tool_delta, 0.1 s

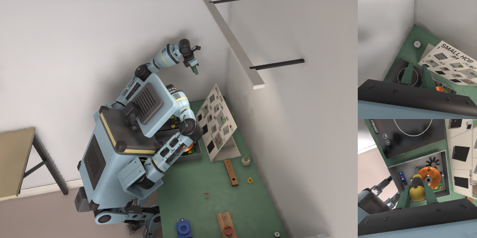R -139 1238 1324, 1 100 0, 100 -1 10, 31. L 21 1101 1605, 27 96 12, 44 -1 -90, 22. Base. Camera 1454, -5 68 73, 100 8 0

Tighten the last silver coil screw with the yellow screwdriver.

R500498503501499559491 L500500500 B500500500
